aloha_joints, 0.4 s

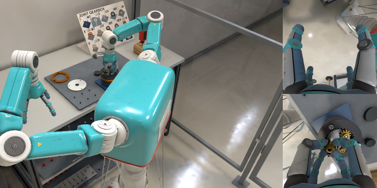R joints 75 101 -71 138 -79 79 -28, 303 -361 982, 0 0 -100, -14 -99 0, 20, tips 0 -17 123, 17 0 122, 0 17 123, -17 0 122. L joints 97 76 -46 115 -54 115 -16, 321 270 1205, 0 0 -100, 0 -100 0, 126, tips 0 73 123, 73 0 123, 0 -73 123, -73 0 123. Torso joints 431. Base. Camera -266 888 1947, 21 -74 -64, -94 -33 6
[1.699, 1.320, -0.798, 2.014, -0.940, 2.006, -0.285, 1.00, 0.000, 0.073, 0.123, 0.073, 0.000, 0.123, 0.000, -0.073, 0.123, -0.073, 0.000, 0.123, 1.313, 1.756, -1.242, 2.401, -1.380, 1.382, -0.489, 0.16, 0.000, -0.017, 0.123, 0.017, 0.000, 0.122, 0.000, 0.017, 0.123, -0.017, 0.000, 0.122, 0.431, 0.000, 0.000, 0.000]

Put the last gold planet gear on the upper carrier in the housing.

[1.699, 1.320, -0.799, 2.014, -0.941, 2.006, -0.285, 1.00, 0.000, 0.073, 0.123, 0.073, 0.000, 0.123, 0.000, -0.073, 0.123, -0.073, 0.000, 0.123, 1.293, 1.739, -1.253, 2.388, -1.390, 1.364, -0.485, 0.05, 0.000, -0.009, 0.119, 0.005, 0.000, 0.116, 0.000, 0.004, 0.116, -0.005, 0.000, 0.117, 0.431, 0.000, 0.000, 0.000]
